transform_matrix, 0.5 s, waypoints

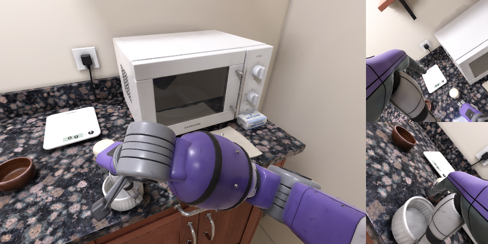R 482 -29 56, 18 -7 -98, 90 42 14, 96, tips 15 -12 123, 21 106 124, 4 106 125, -13 107 122. L 419 -27 528, 0 0 -100, -100 0 0, 96, tips 15 12 123, 21 -106 124, 4 -106 125, -13 -107 122. Camera 170 -37 411, 75 -35 -56, -42 -91 0
right matrix: -0.403 0.897 0.182 0.482 0.905 0.420 -0.069 -0.029 -0.138 0.137 -0.981 0.056; gripper: 0.096; thumb: 0.015 -0.012 0.123; index: 0.021 0.106 0.124; middle: 0.004 0.106 0.125; ring: -0.013 0.107 0.122
left matrix: 0.000 -1.000 0.000 0.419 -1.000 0.000 0.000 -0.027 0.000 0.000 -1.000 0.528; gripper: 0.096; thumb: 0.015 0.012 0.123; index: 0.021 -0.106 0.124; middle: 0.004 -0.106 0.125; ring: -0.013 -0.107 0.122

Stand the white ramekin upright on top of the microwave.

right matrix: -0.402 0.897 0.183 0.483 0.905 0.420 -0.068 -0.029 -0.138 0.138 -0.981 0.034
